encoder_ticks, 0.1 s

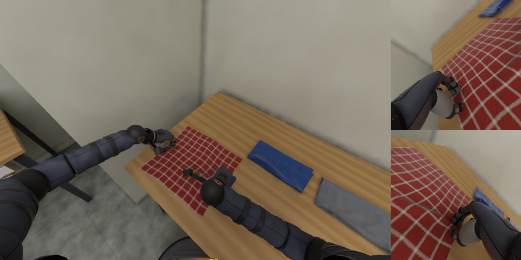R joints 10 19 -57 115 -21 -103 85, 386 -96 13, 3 -2 -100, 84 -54 3, 7, tips 16 39 121, 23 61 124, 6 61 123, -10 40 62, -21 39 56. L joints 46 39 -70 86 57 -40 1, 563 134 15, 2 -2 -100, -72 69 -3, 22, tips 15 -28 124, 23 -64 125, 6 -64 125, -10 -40 65, -21 -39 59. Torso joints 763. Base. Head 0 50. Camera 126 0 670, 64 0 -77, 0 -100 0
2162,2264,1395,3352,1813,875,3016,7,16,39,121,23,61,124,6,61,123,-10,40,62,-21,39,56,2569,2492,1251,3024,2698,1598,2054,22,15,-28,124,23,-64,125,6,-64,125,-10,-40,65,-21,-39,59,763,0,0,2048,2048,2617

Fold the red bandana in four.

2162,2264,1394,3351,1812,876,3016,23,15,27,124,24,67,126,6,66,125,-10,40,65,-21,39,59,2568,2492,1251,3022,2698,1602,2053,6,16,-38,120,23,-59,123,6,-59,123,-10,-40,62,-20,-40,56,763,0,0,2048,2048,2619
